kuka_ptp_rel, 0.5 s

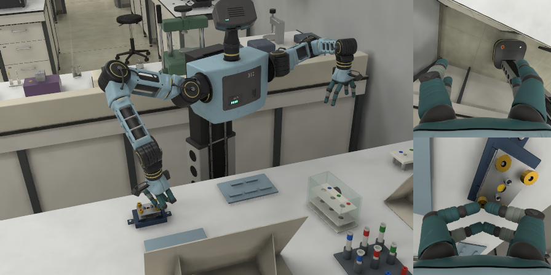R joints 33 122 -68 120 -69 53 -9, 254 -478 52, -1 14 -99, -100 -7 0, 5, tips 19 -10 109, 19 11 109, -19 6 107, -19 -5 107. L joints 97 110 -77 134 -78 106 -64, 279 402 211, 0 0 -100, 0 -100 0, 112, tips 19 66 131, 19 -66 131, -19 -66 131, -19 66 131. Torso joints 757. Base. Camera 1361 -1053 988, -72 50 -48, 59 81 -4

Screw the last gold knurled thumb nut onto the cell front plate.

R: PTP_REL {A1 -11.49, A2 4.62, A3 5.15, A4 2.18, A5 -0.07, A6 -13.92, A7 63.20}
R: GRIP(0.0)
